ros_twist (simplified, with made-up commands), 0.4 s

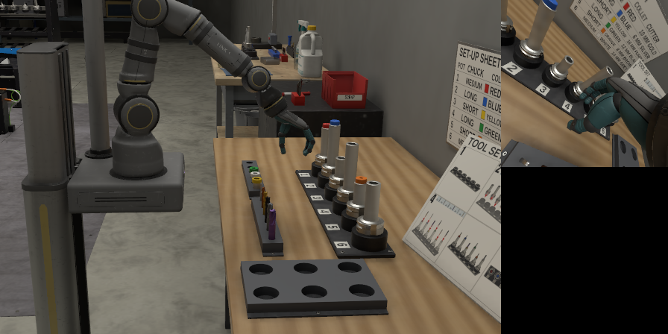R 470 -7 173, 0 0 -100, 99 -15 0, 45, tips 13 10 105, 20 67 105, 5 68 105. Base. Camera 211 -1543 616, 9 95 -30, 100 -9 2

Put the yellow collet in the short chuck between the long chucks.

twist: {linear: {x: -0.130, y: 0.185, z: -0.068}, angular: {x: 0.00, y: -0.01, z: -0.26}}
gripper: {position: 0.045}
thumb: {thumb_x: 0.000, thumb_y: 0.000, thumb_z: 0.000}
index: {index_x: 0.000, index_y: 0.000, index_z: 0.000}
middle: {middle_x: 0.000, middle_y: 0.000, middle_z: 0.000}
cmd_vel: {linear: {x: 0.000, y: 0.000}, angular: {z: 0.000}}
